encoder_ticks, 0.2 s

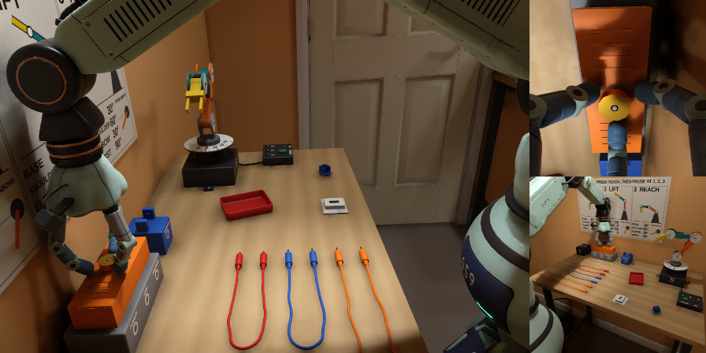R joints -5 44 66 -1 61 37, 610 56 104, 0 0 -100, 85 -53 0, 35, tips 0 -26 147, 22 13 147, -22 12 146. Torso joints 265. Base. Camera 371 509 433, 3 -90 -43, -100 0 -6
1990,2547,2804,2039,2745,2474,35,0,-26,147,22,13,147,-22,12,146,265,0,0,2048

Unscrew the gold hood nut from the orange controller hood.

1990,2547,2805,2039,2744,2472,25,0,-21,147,17,10,147,-18,10,146,265,0,0,2048
